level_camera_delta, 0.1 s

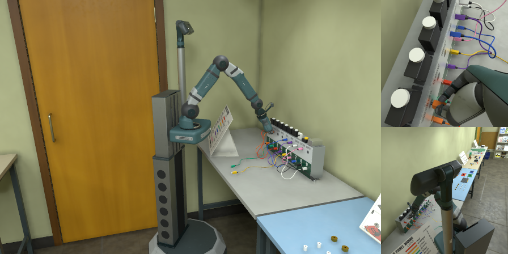R 525 653 1952, 42 64 64, 11 67 -74, 0, tips 13 39 122, 16 58 125, 7 45 63. Base. Camera 812, -1 30 95, 100 3 0

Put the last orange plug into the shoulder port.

R507500504500500499500t507533482i508464478m500500500 B500500500
